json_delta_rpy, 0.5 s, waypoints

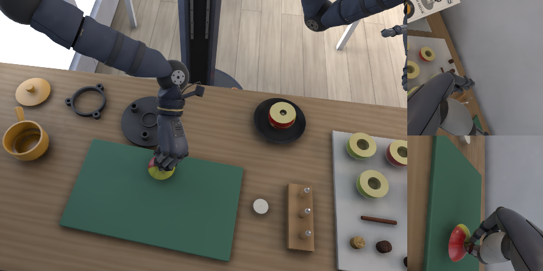R 581 -130 64, 32 -54 -78, 86 51 0, 0, tips 15 39 125, 16 55 126, 6 44 71, -10 40 63, -21 39 56. L 477 371 322, 58 -82 -1, -75 -53 39, 96, tips 15 12 123, 21 -106 124, 4 -106 125, -13 -107 122, -28 -104 102. Camera 868 -56 797, -44 5 -90, 5 100 3

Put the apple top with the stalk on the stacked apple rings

{"right": {"position": {"x": -29.3, "y": 68.3, "z": 43.4}, "rotation": {"roll": -0.8, "pitch": -0.5, "yaw": 31.0}, "thumb": {"thumb_x": -0.1, "thumb_y": 4.1, "thumb_z": -1.8}, "index": {"index_x": 0.7, "index_y": -4.3, "index_z": -1.3}, "middle": {"middle_x": 0.0, "middle_y": 0.0, "middle_z": -0.1}, "ring": {"ring_x": -0.1, "ring_y": -0.1, "ring_z": -0.2}, "little": {"little_x": 0.2, "little_y": 0.0, "little_z": -0.2}}, "left": {"position": {"x": -0.2, "y": 0.2, "z": 0.0}}}
